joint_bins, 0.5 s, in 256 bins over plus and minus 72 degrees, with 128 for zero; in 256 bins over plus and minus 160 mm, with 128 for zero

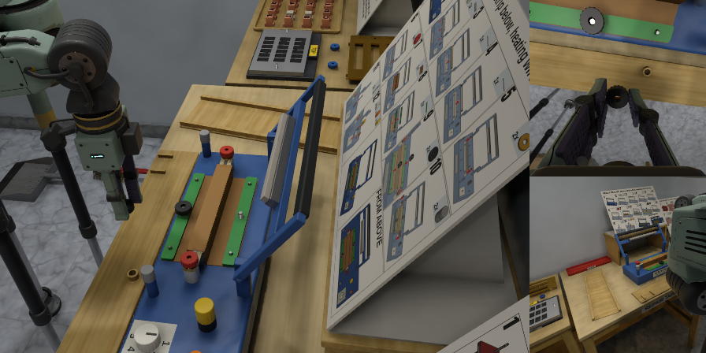R joints 114 106 -74 126 112 -93 7, 475 -266 120, 0 0 -100, 13 -99 0, 26. Torso joints 607. Base. Camera 793 -821 660, -13 76 -64, 99 14 -4

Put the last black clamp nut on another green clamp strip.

113 132 124 118 129 129 133 48 128 128 128 128
